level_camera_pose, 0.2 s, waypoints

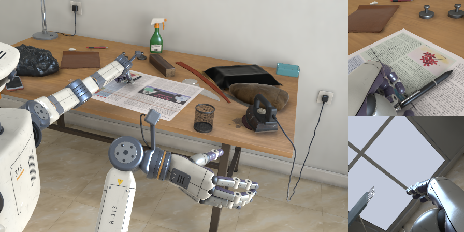R 152 449 611, 87 14 48, 47 9 -88, 96, tips 15 -12 123, 21 106 124, 4 106 125, -13 107 122, -28 104 102. L -188 776 1777, 37 86 35, 65 3 -76, 16, tips 17 -25 106, 17 -69 108, 6 -43 74, -10 -40 66, -21 -39 60. Base. Camera 784, 3 48 88, 100 -6 0
R538612403587514548547509412096t500500500i500500500m500500500r500500500l500500500 L453694694537586535565503424016t500500500i500500500m500500500r500500500l500500500 B500500500

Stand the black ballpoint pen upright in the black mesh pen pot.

L453695694537586536566503425016
